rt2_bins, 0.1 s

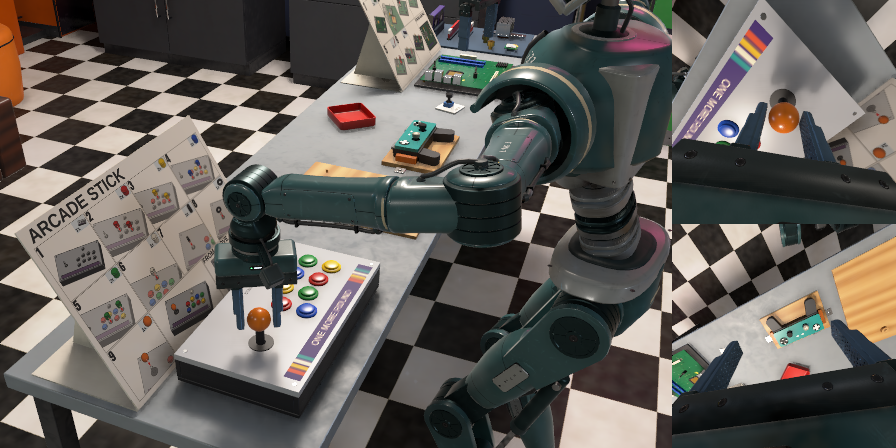R 353 -222 1147, 0 0 -100, 0 100 0, 110. L 269 602 953, 0 0 -100, 73 68 1, 41. Base. Camera -300 1214 1629, 49 -69 -53, -81 -58 1

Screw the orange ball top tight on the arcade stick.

0 128 128 128 128 128 128 0 128 128 128 127 129 153 160 128 128 128
